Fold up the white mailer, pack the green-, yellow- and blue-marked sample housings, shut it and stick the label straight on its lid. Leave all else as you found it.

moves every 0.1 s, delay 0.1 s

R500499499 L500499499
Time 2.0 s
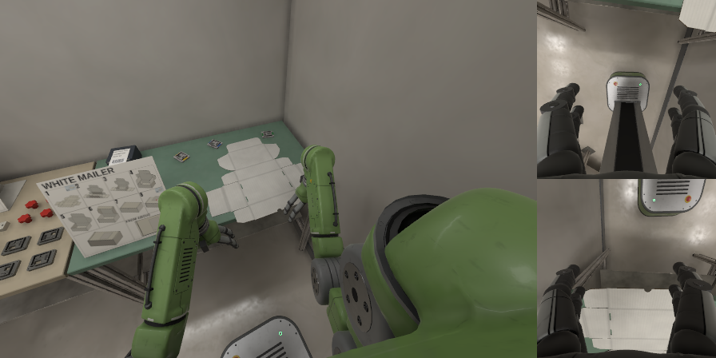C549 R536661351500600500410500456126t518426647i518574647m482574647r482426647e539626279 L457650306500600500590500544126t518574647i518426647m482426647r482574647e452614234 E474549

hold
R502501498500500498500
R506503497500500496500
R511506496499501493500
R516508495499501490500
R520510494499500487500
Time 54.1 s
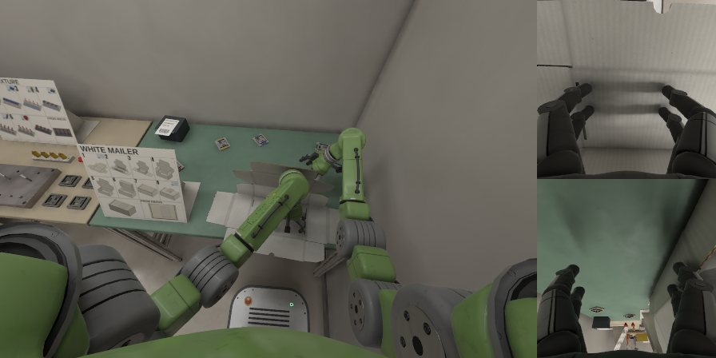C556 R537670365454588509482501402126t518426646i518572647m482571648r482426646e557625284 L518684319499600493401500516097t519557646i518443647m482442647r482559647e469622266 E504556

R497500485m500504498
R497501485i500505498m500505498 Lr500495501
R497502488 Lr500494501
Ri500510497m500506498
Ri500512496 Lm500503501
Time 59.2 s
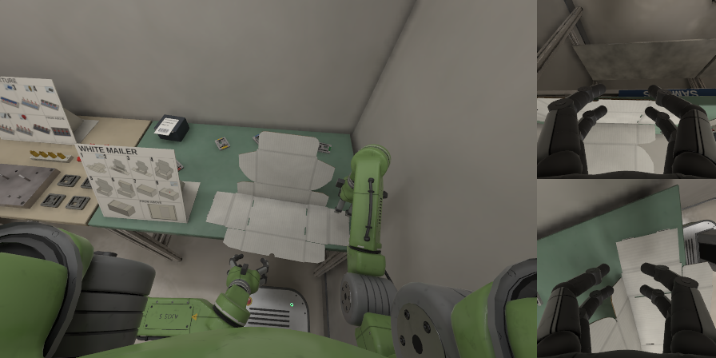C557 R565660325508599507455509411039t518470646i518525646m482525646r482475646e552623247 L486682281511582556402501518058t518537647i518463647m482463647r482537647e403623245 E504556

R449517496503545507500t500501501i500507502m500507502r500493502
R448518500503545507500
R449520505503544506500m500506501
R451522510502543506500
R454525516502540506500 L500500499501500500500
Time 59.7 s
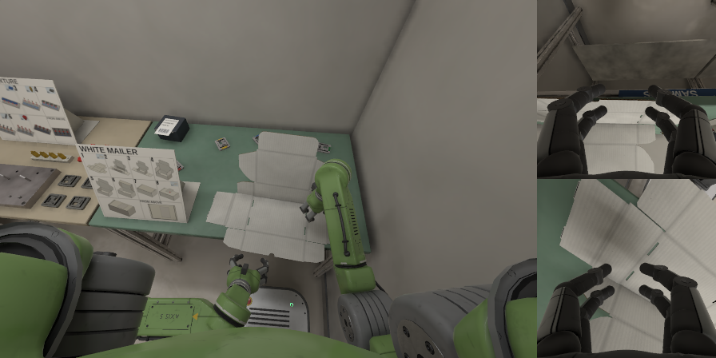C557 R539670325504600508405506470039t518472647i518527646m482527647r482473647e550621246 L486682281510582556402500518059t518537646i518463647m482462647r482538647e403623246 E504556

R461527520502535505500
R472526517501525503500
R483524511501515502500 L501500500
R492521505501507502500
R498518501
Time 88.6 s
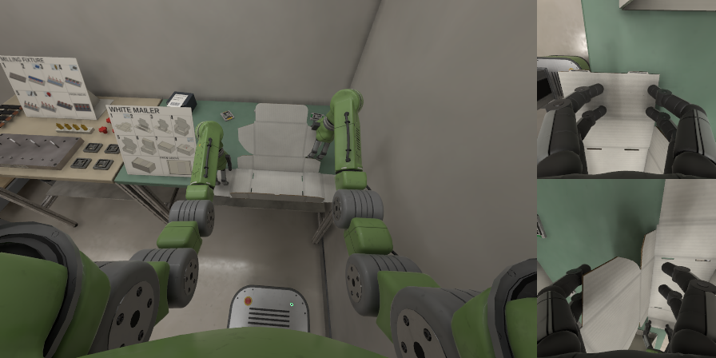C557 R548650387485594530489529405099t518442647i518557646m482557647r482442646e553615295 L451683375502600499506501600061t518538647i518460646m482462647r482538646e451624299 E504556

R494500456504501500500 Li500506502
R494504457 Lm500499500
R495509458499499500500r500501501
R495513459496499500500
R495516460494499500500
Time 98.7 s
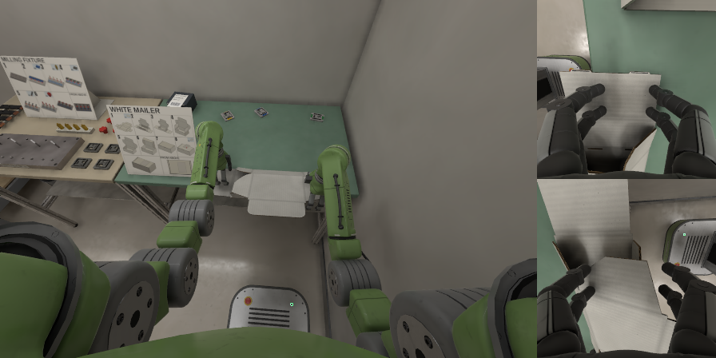C556 R544671345494599514492514401099t518442647i518557646m482557647r482443647e550630263 L451683375502600499506501600061t518539646i518462646m482462646r482538646e451624300 E504556

R503457515509500509500r500501500 Li500508501
R501456519507501503500r500499500
R500461528506501500500
R500470537506501499500
R500481544506501499500 Lm500500501
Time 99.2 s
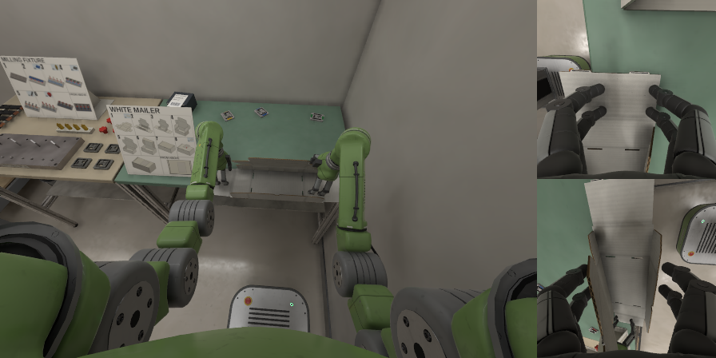C556 R545650356485595528490527404100t518442647i518557646m482557647r482443647e552624272 L451683375502600499506501600061t518538646i518462646m482462646r482538646e451624300 E504556

R501491547505501500500
R504498549 Lt500499501
R510500546500500498500
R525501530497500495500
R540500513496500492500
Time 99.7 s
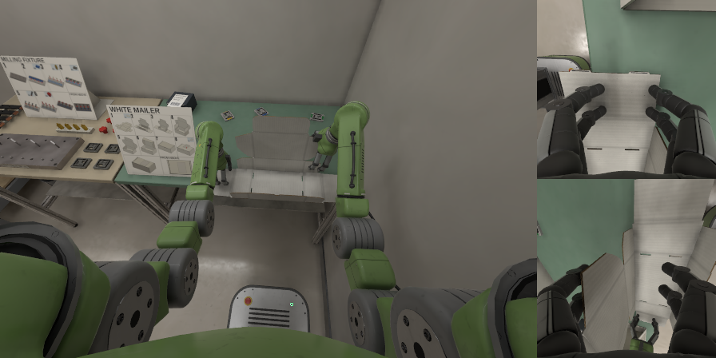C556 R548646378487594531490530405099t518442647i518558646m482557647r482443647e554616290 L451683375502600500506500600061t518538647i518461646m482461647r482538647e451624299 E504556

R547500501496500491500
R545499498496500491500 Lt500501500
R528500498 Li500509502
Re503504504 Lm500501500
R500501500499500499500
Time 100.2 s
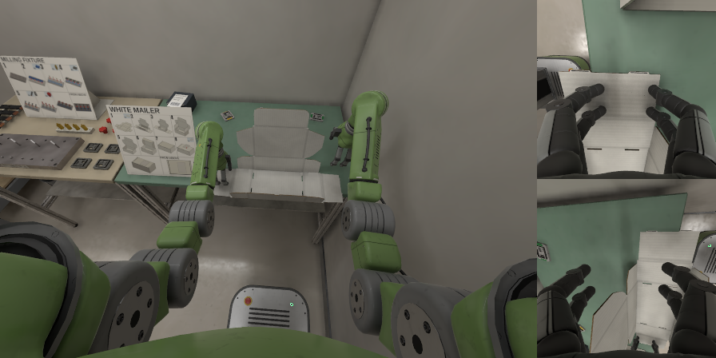C556 R568646379497597525493525403099t518442647i518558646m482557647r482443647e559614293 L450683375502600499506500600061t518538647i518461646m482461647r482539647e451624299 E504556

R498500501 Lt500501500
hold
Li500509501
hold
R498501501
Lt500502500
Li500509501
R498500501
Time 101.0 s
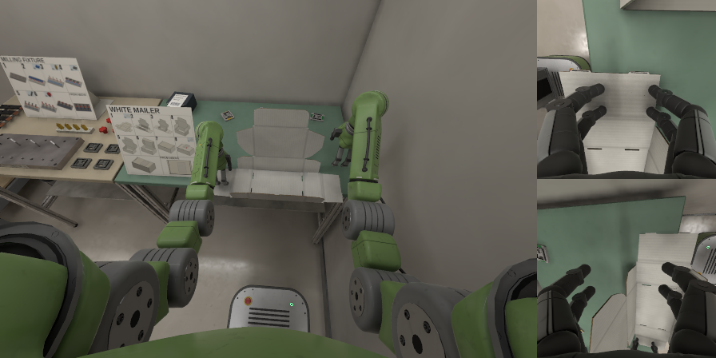C556 R568646379498597525493524403099t518442647i518558646m482557647r482443647e559614293 L451683375502600499506501600061t518538646i518461646m482462647r482539646e451624299 E504556

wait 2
R504504506501514501500t500495500i500506500m500506500r500494500 L501503497t500508500i500503502m500494500r500506501
R509508511501528503500t500489500i500511500m500512500r500489500 L504492496500497498500t500509500i500502502r500507501
R512510512501534503500t500485500i500515500m500516500r500485500 L517484496501486499500t500506500i500498502r500506500
R513509511501534503500 L532479494501473501500t500501500i500494500r500502499
R513508509502534503500m500505500e501497509 L544482490500464501500t500498500i500493499r500499499
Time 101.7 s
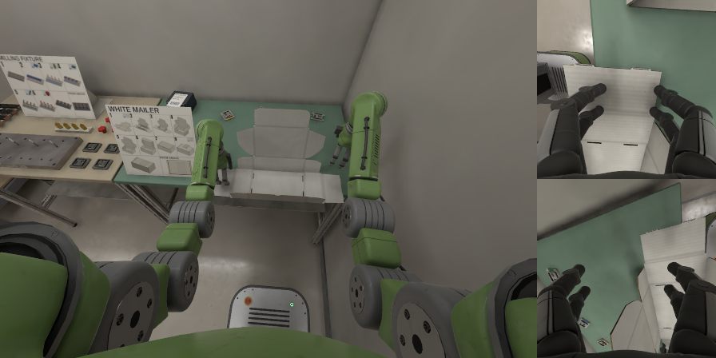C557 R573649381504597525457524413126t518428647i518571646m482572647r482429647e560612293 L456679372503600499493501600068t518546647i518462649m482457647r482546647e454623294 E504556

R514509508502534503500e501497512 L549486489500459501500i500494498e520495498
R513509509502534503500 L552491492499457501500e522494500
R512510511501533503500 L552497495499456501500e523492504
R510512511501533503500 L552502498499456501500
R508516508501534503500 L550508498499456500500
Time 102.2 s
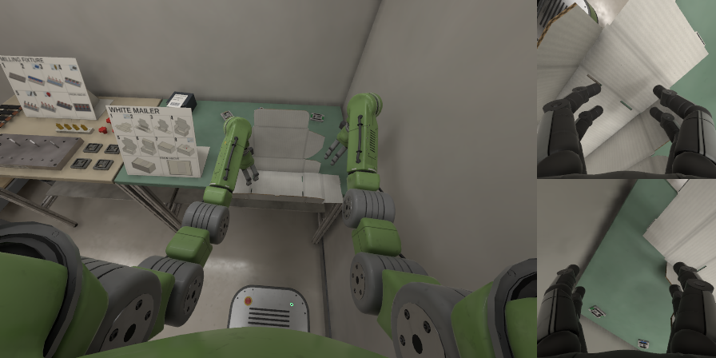C557 R579656388512597521414521454126t518426647i518574646m482574647r482426647e560609301 L481676369500600500427500568073t518545646i518456647m482456647r482544646e465620295 E504556

R505520504502534503500 L549509499500456499500
R502522500502534502500 L546509499501459499500
R500525498501534503500 L533512498501471499500
R499526499501534503500 L517516498501485499500
R498526500501533503500e500494514 L505518499500494499500e502501502
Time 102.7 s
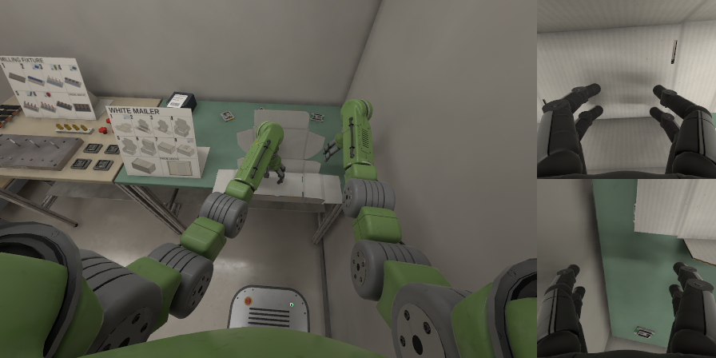C557 R581668390518598513402516514126t518426647i518574646m482574647r482426647e560606305 L503681369500600500400500509073t518545646i518456647m482456647r482544646e474617298 E504556

R498524501502531503500e500492515 L500517500
R499515500501520502500 L498511499
R500505500501508500500
Lm500499500
R499501500 Li500500501r500499501
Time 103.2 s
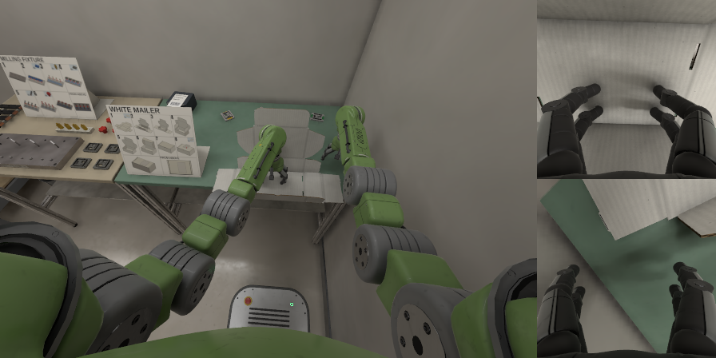C557 R582675391518598508413513548126t518426647i518574646m482574647r482426647e560603310 L505683371501600501400501506073t518545646i518456646m482456646r482545646e475616299 E504556

hold
R496501499 Lr500499502
R484507494 Lm500498501
R472513485
R475512471499496500500
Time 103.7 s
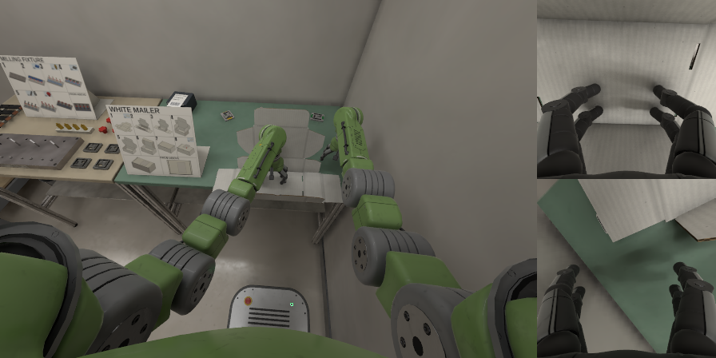C557 R577677389519598508413513548126t518426647i518574646m482574647r482426647e557607306 L504683371501600501400501506073t518544646i518456646m482456646r482545646e474616299 E504556

R485505462499491501500
R490502469498482502500 Li500500501
R488504482497475503500
R480504490494475504500
R471506488492480506500
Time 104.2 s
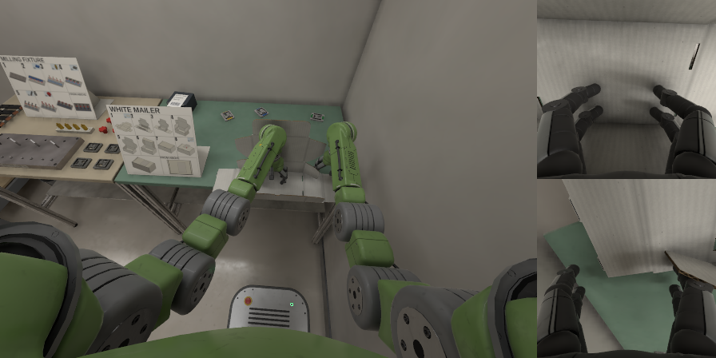C557 R569679376513599510403511522126t518426647i518574647m482574647r482426647e555618293 L505683371501600501400501506073t518544646i518456646m482456647r482544646e474616300 E504556

R462504485491488506500i500501500
R459503485492496505500 Li500500501m500497500
R464501498495499503500
R473500511498500502500m500506498
R486499512m500506498
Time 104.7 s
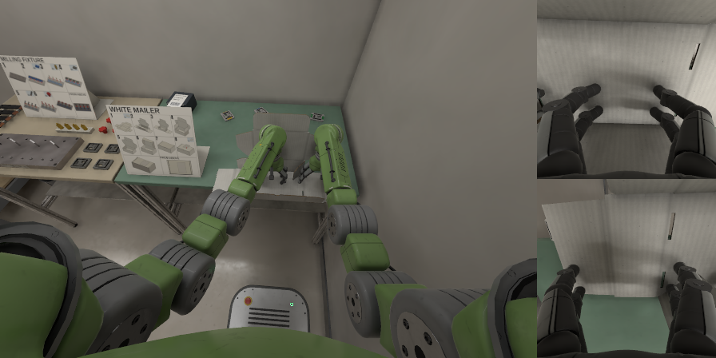C556 R551681371505600500400505506126t518426647i518574647m482570648r482426647e549615295 L505683371501600501400501506072t518544646i518456646m482455647r482545646e475616300 E504556

Rm500505498
R500500501m500504498
Rm500503498
Lm500500501
Li500499501
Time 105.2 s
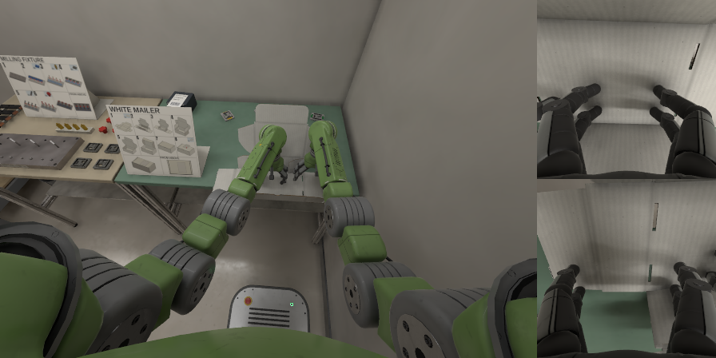C557 R549681373504600500400504507126t518426647i518575647m482575646r482426647e549615296 L505683371501600501400501506073t518544646i518456646m482454647r482544646e475616300 E504556

Rm500501499
R502500498 Lm500501500
R518501487500500501500m500500499 Li500499501
R536501476499500502500m500499501
R546501470498500500500
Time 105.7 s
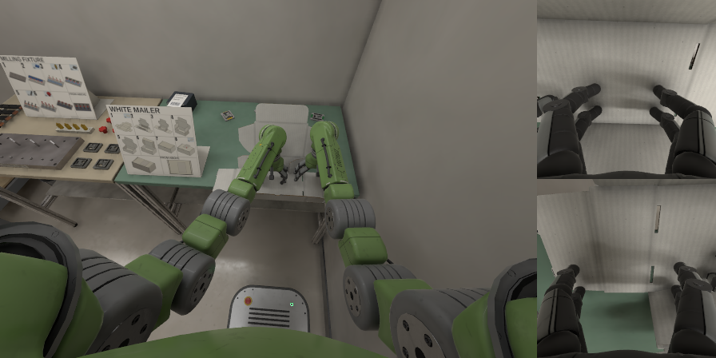C557 R554681369503600500400503507126t518426647i518575647m482576645r482426647e553617291 L505683371501600501400501506073t518544646i518456647m482454647r482544646e475616300 E504556

R548499469496501497500m500499501
R546498468494501494500m500498501
R541496466493501493500 Lm500502499
R528496459493500494500
R514498452493500496500 Lm500501500
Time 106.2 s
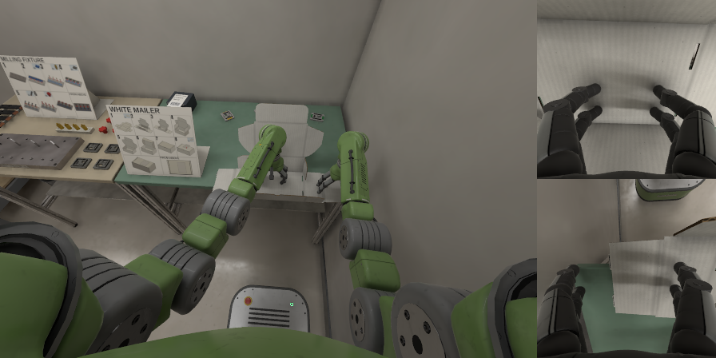C557 R576679352509599492401510507126t518426647i518574647m482574646r482426647e558621279 L505683371501600501400501506072t518544646i518456647m482456646r482545647e475616300 E504556

R503499446494500498500
R495500447495501500500
R481501462495501500500
R470502484
R475502517
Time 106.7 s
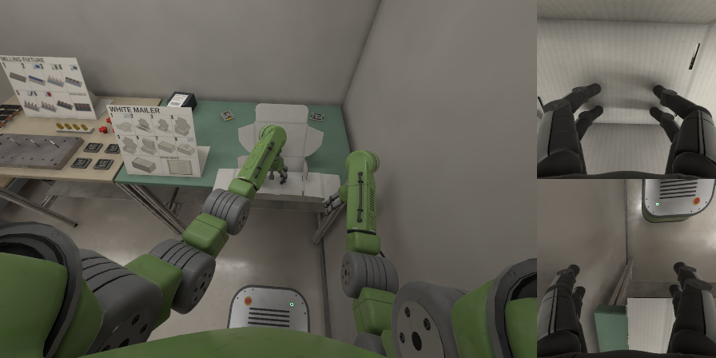C556 R574679329512598485401513507126t518426647i518574647m482574647r482426647e554623263 L505683372501600501400501506072t518544646i518456647m482456647r482545647e475615301 E504556

R486503542499500501500
R485502552504499503500
R475502549508499504500
R464502542511499505500
R458502533511499505500m500502499 Li500498501
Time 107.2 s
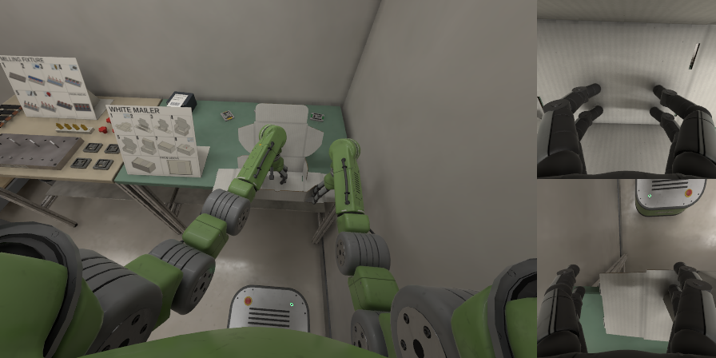C557 R562680349508599490401509507126t518426647i518574647m482572647r482426647e552620279 L504683371501600501400501506072t518544646i518456647m482456647r482545647e474615300 E504556

R460503513508500503500m500503499
R466502497504500502500m500501500
R480502492i500505498 Lr500498501
Ri500505498
Ri500504498
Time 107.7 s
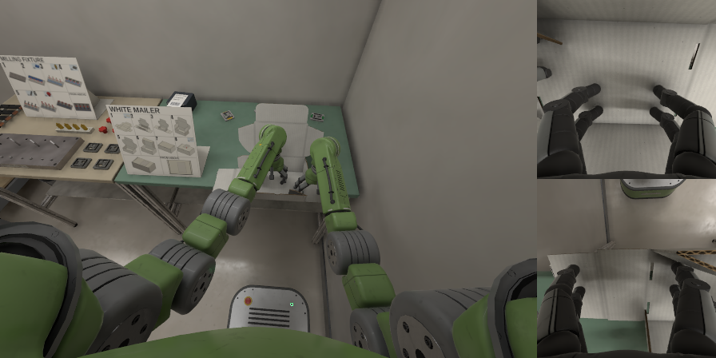C557 R547681353504600500400504507126t518426647i518573647m482574647r482426647e549621277 L505683371501600501400501506073t518544646i518456647m482456647r482544647e475616300 E504556

hold
R500500500i500503499
hold
hold
R503500500
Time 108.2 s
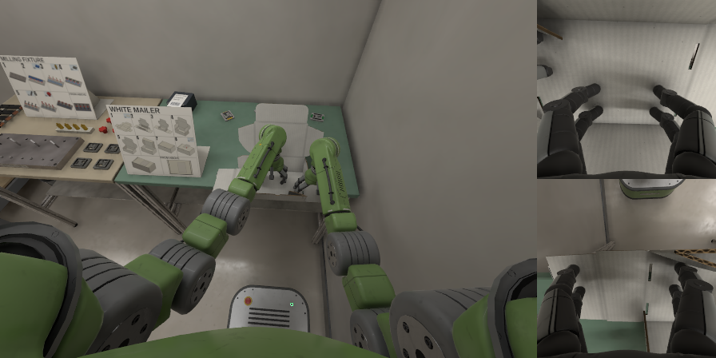C557 R547681353504600500400504507126t518426647i518576646m482574647r482426647e549621277 L505683371501600501400501506073t518544646i518455647m482456647r482544647e475615300 E504556

R520499502500500499500i500500499
R538498501502500498500i500499500 Lr500499502
R542494485509499496500
R535491467516499495500i500499501
R520491470513499496500 Lm500499500r500500501
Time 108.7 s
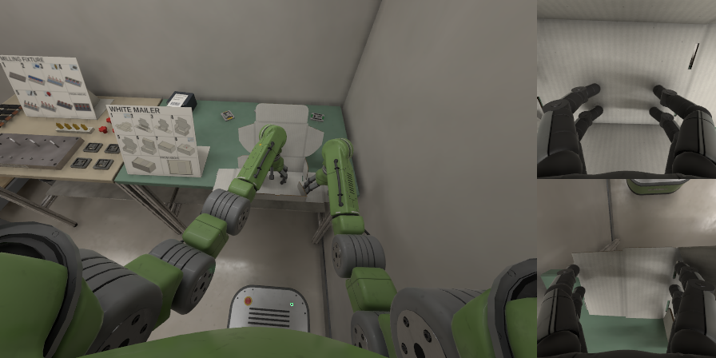C557 R561679349507599508400507506126t518426647i518575646m482574647r482426647e553626264 L505683371500600501400500506073t518544646i518456647m482456647r482544647e475616299 E504556

R507495486
R500499499501500499500i500499500
R499501502
hold
hold
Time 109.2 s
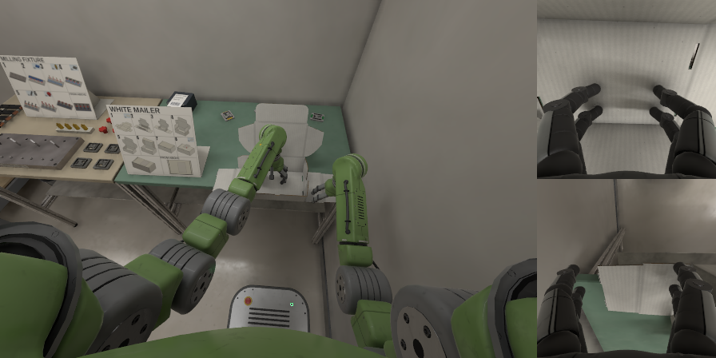C557 R565677344510598517401509507126t518426647i518574647m482574647r482426647e553627258 L505683371501600501400501506073t518544646i518455647m482456647r482544647e475616300 E504556

Li500499500
R500500500
R501500500
hold
hold
Li500499501
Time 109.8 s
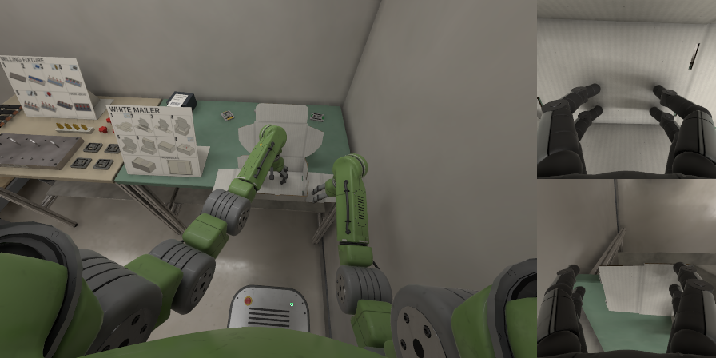C557 R565677344510598517401509507126t518426647i518574646m482574647r482426647e553627258 L505683371500600501400500506073t518544646i518456646m482456646r482544647e475616300 E504556

hold
R499491502t500505500i500495500m500495500r500505500 L497505497t500505500i500493501m500495500r500505501
R500473504t500511500i500489500m500489500r500510500 L496493498t500510500i500486501m500487500r500512501
R498458507t500511500i500488500m500489500r500511500 L488482497500501500500t500515500i500478500m500483500r500521500
R494453508499500500500t500509499i500489499m500490499r500510499 L471476497502500500500t500515500i500480498m500483499r500522498
R484461511498500501500t500506499i500489499m500490499r500510499 L454479495502500500500t500516501i500485499m500484500r500517499
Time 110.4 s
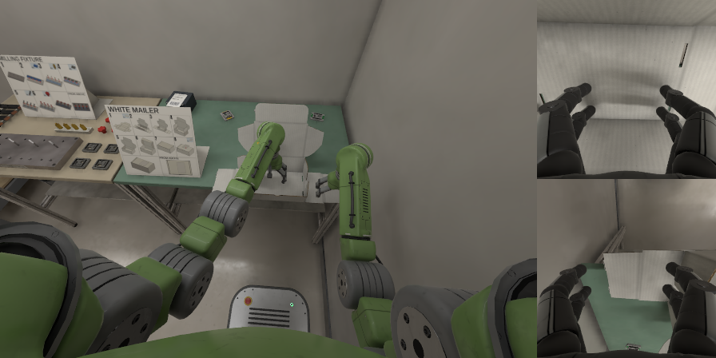C557 R564663346510598516401509507106t518439647i518560647m482561647r482439647e552621260 L499678369500600501400500506108t518560647i518436647m482439647r482563647e471616295 E504556

R470476516496500502500t500505500i500488500m500489500r500511500 L446483495502500499500t500513500i500490500m500487500r500512499
R461490520495500503500t500506500i500488500m500488500r500512500 L444487497502500500500t500508500r500506500
R459497523494500503500t500507500i500494500m500495500r500505500 L443489498502500500500t500505499
R459500523494500503500t500508500i500495500m500495500r500505500 L444491498502501500500t500502499
R459500523495500503500t500508500m500496500r500504500 L445492497502500501500t500501500i500501500
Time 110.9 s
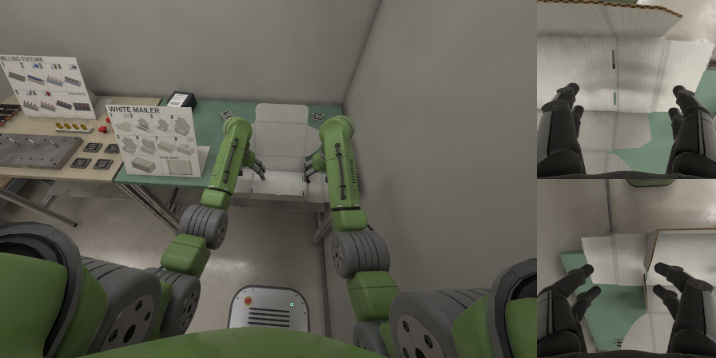C557 R546657356506600507400505506082t518449647i518547646m482548647r482452647e548612277 L471671369502600506400501506126t519574646i518425647m482426647r482575646e459619289 E504556

R458499522496500504500t500499500i500494500m500495500r500505500 L446493497502500501500
R458498521496500504500t500508500i500481498m500481498r500519498 L446494496
R458506519496500503500t500502500i500500501m500499500r500501500 L456496497501500501500
R458522517t500503500i500501501m500499500r500501500 L477498498
R465538512t500500499i500509501m500508501r500492501 L494499499
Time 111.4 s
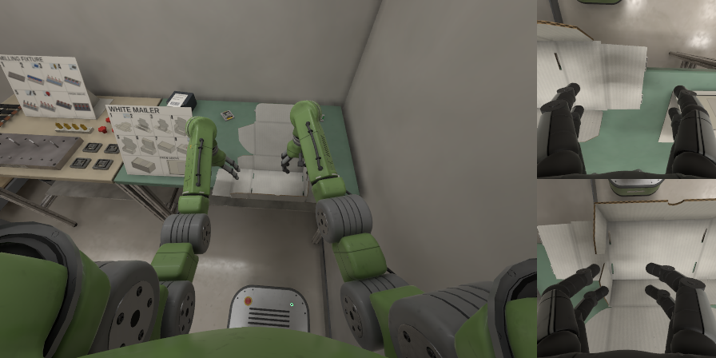C557 R524660367501600499400502506069t518455647i518540647m482540646r482460646e540604293 L449669368501600509400501506126t519574647i518426647m482426647r482574646e451620286 E504556

R477549507t500501500
R488549502 L502499498500500500500
R495541499
R500530499502500501500
R502524499
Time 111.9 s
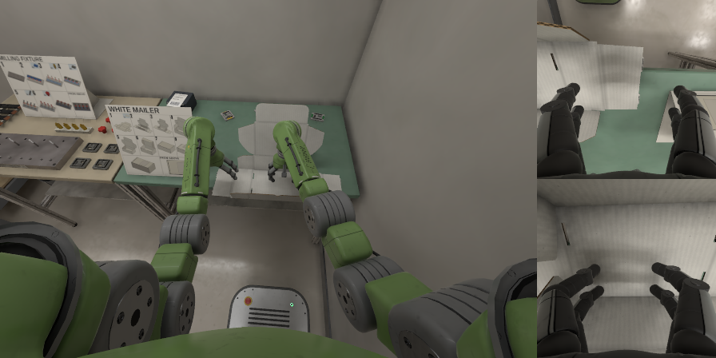C557 R517682369501600499400501506072t518456647i518544647m482544647r482456647e536611295 L448669367501600508400500506126t519574647i518426647m482426647r482574646e451620286 E504556

R502517500
Ri500501500m500501500
R502512499
hold
Ri500502501
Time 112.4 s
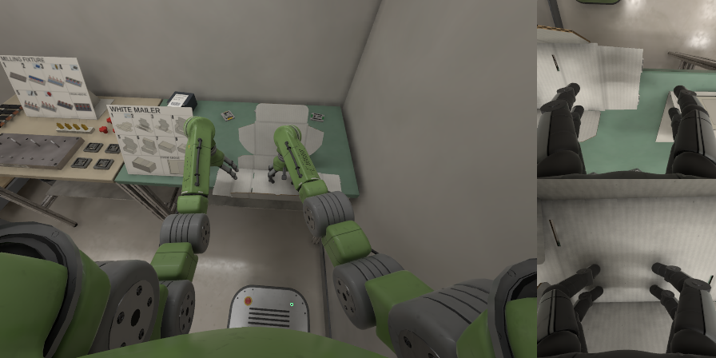C556 R517683371500600501400500506071t518456647i518543646m482543646r482455646e536612298 L449668369501600509400500506126t519574647i518426647m482426647r482574646e451620288 E504556

Rm500502501
hold
Rm500503501 L501501502
L501502503
R502512498i500503501
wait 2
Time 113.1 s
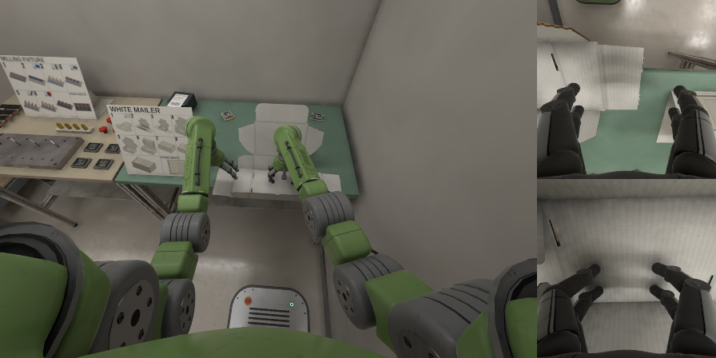C556 R517683371500600501400500506071t518456647i518543646m482543646r482456646e536612297 L449669369501600508400500506126t519574647i518426647m482426647r482574646e451620289 E504556

Rm500504501 L498505498501487502500
L497510496501473505500
Rt500499500i500504502 L496513495501467506500e505506494
Rr500500502 L495513496501467506500e504504497
L494514496501467505500e503503499
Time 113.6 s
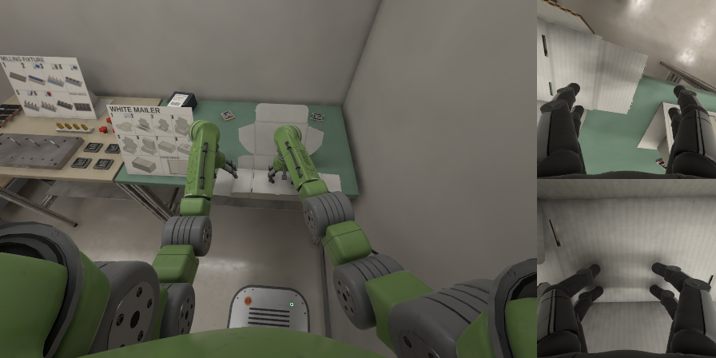C556 R517683371500600501400500506072t518456647i518544646m482543647r482456646e536612297 L447672367491599509405494470126t519574647i518426647m482426647r482574646e453622286 E504556

Rm500504500 L495513499500468505500e503499504
Ri500504501 L497511512500472505500e504494517
Rt500501500e500504499 L499508528501478504500e504488532
Rm500499500r500500501 L501505542501488502500
Ri500505501m500498500 L504502550
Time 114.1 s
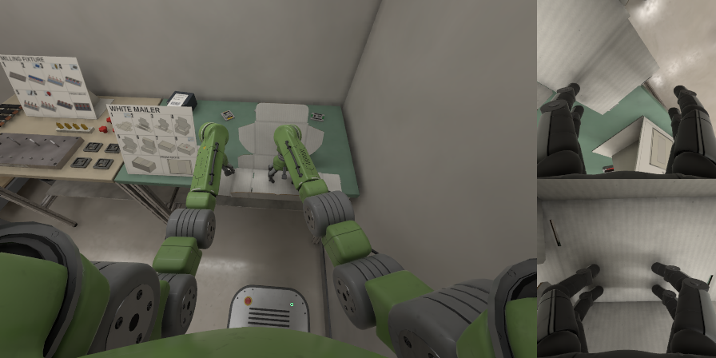C556 R517682371500600501400500506072t518455647i518543647m482547647r482456647e536611297 L445678373481598502431488429126t519574647i518426647m482426647r482574646e454617298 E504556

Rm500497500 L508499552500500500500
L513499545
Ri500506501 L520499517
L524500487502502500500
L516500469501509500500
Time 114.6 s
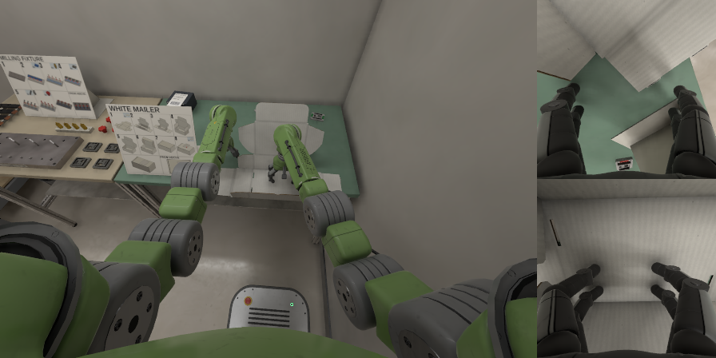C557 R517682371500600500400500506072t518456647i518543647m482545647r482456647e536611297 L451678390480598501432487428126t519574647i518426647m482426647r482574646e458608311 E504556

Rr500500501 L503499466501518499500
Ri500506500r500499500 L497501477499526499500
L497503491498532500500
L502502505498534499500
Rr500500501 L506503509497534498500
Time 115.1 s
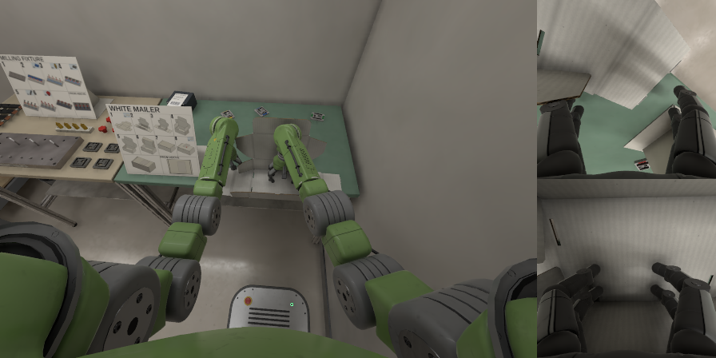C557 R517683371500600501400500506072t518456647i518544646m482545647r482455646e536611297 L453678380484598509409489460126t519574647i518426646m482426647r482574646e457617298 E504556

Ri500507501r500500501 L513503507495532497500
L520503501494529495500
Rt500499500 L529504487493519495500
Rm500499500 L536504477492508495500
L537502486494501497500i500498499
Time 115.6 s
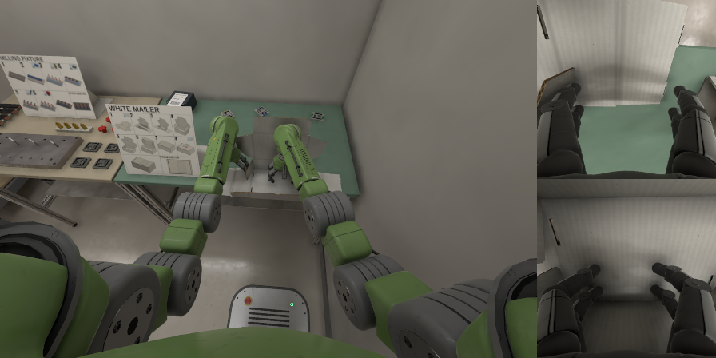C557 R517683371500600501400500506072t518456647i518544646m482545646r482456646e537611297 L463679378494600505400494506126t519574647i518428647m482427647r482574646e459617298 E504556

L533500503497500498500
L521500509m500494498
Ri500507501 L509500505m500494498
Ri500507501m500498500 Lm500495498
hold
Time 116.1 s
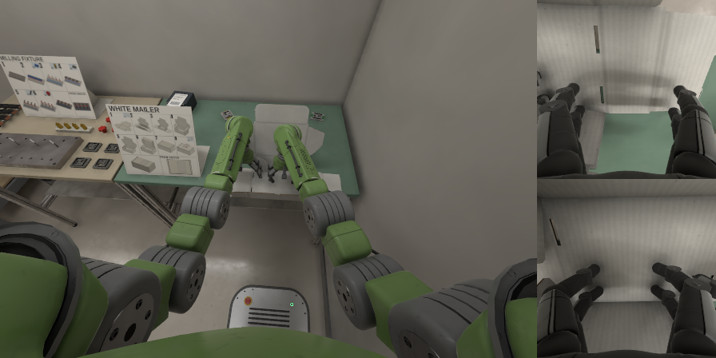C557 R517683371500600501400500506073t518455647i518544646m482545646r482456646e536611297 L474679378497600500400497507126t519574647i518426646m482426647r482574646e462614302 E504556

hold
hold
Rr500500502 L500500501m500499499
L498500500
Ri500507502m500498501 L482501492500499499500
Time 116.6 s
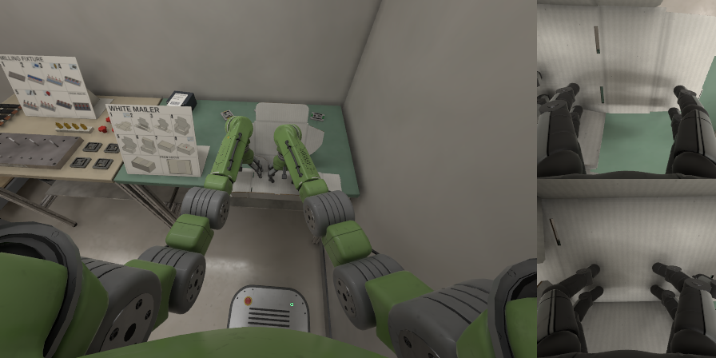C557 R517682371500600501400500506073t518455647i518544646m482544646r482456646e536611297 L474679378497600501400497507126t519574647i518426646m482425646r482574646e462614302 E504556

Rm500500501e500503499 L463502482499499498500m500501500e481516480
Rr500499501 L451502475498500500500
Ri500507501 L448501474496500503500m500501501
Rm500501500r500498501 L449499473495500506500m500501501
L453497472494500508500
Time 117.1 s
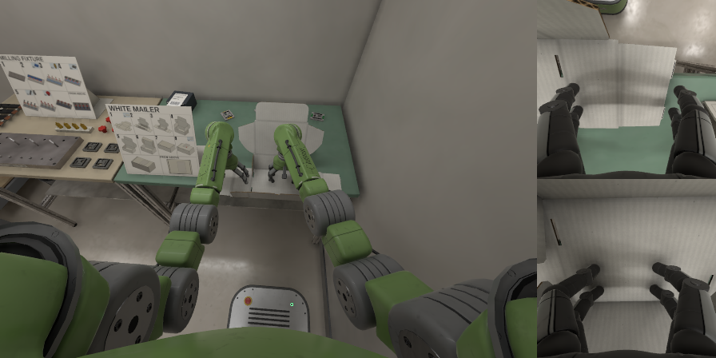C557 R517682371500600501400500506073t518455647i518544647m482543647r482456647e537610297 L453679367496600498400496506126t519574647i518426646m482425646r482574646e453620291 E504556

Rm500501499 L465497463494499507500
L478498454494499505500
L489499446494500503500
Rr500498500 L497500445494500502500
Ri500508500 L513501459
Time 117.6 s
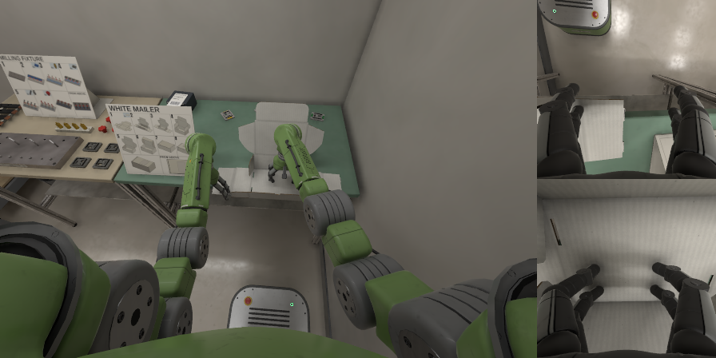C557 R517682372500600500400500506073t518455647i518544647m482544646r482456647e536610298 L439678344488599489401488506126t519574647i518426646m482426647r482574646e451624273 E504556

L528500479496499500500
L527500510
L519500537
L521502548503501497500
Rr500497501 L531504546508501495500
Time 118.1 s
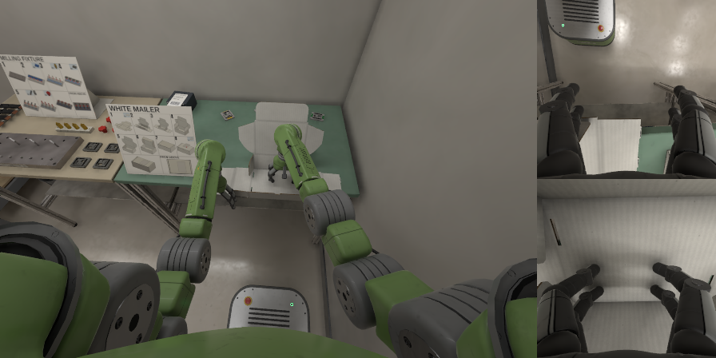C557 R517682372500600501400500506073t518455647i518545646m482544646r482456646e536610297 L449678345488598485401488506126t519574647i518426646m482426647r482574646e454621280 E504556

Ri500507501 L539504538511501494500
L544502530511501493500
Rm500501501 L541501512508500495500m500498499
L535501495
Rr500498502 L522500489i500493498
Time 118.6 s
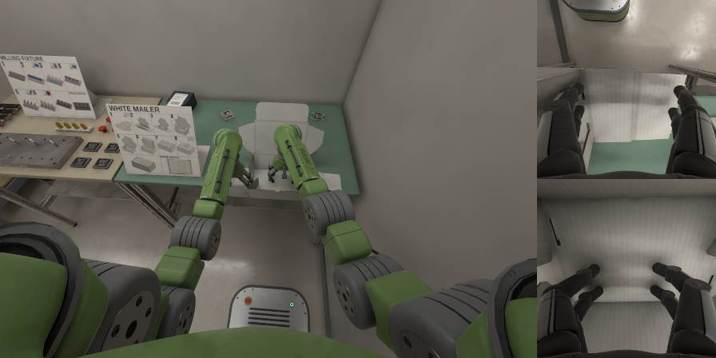C557 R517682371500600500400500506073t518455647i518544646m482544646r482456646e536610297 L469679359496600500400496506126t519574647i518431648m482426647r482574646e459621283 E504556

Ri500508501 L509500494i500494498
Li500495498
hold
Ri500507501 Li500497499
Rr500496501
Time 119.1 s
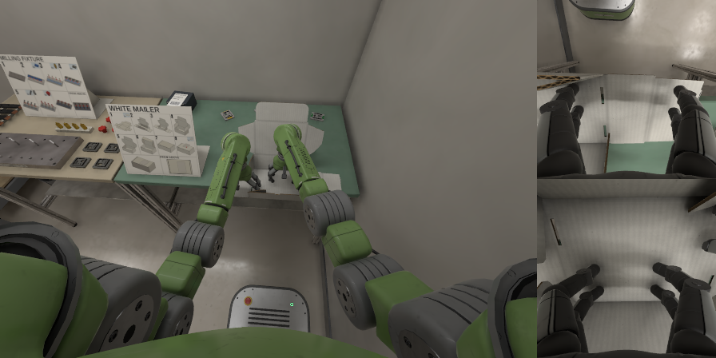C557 R517682371500600501400500506073t518455647i518545646m482544647r482456647e536610297 L473679357496600500400496505126t519574647i518425646m482426646r482574646e460622282 E504556

hold
L498500501i500499500
L483499505
L465497508501501501500i500501500
L457494493509501503500
Rm500500499r500496500 L460491472517501503500i500502500
